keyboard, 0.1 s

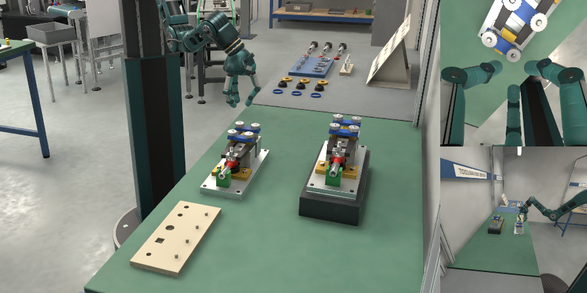R 51 502 1381, 0 100 -1, -97 1 26, 34, tips 0 -26 152, 22 12 152, -22 12 152. Base. Camera 699, -1 43 90, 100 2 0

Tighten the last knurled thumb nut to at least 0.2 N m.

-
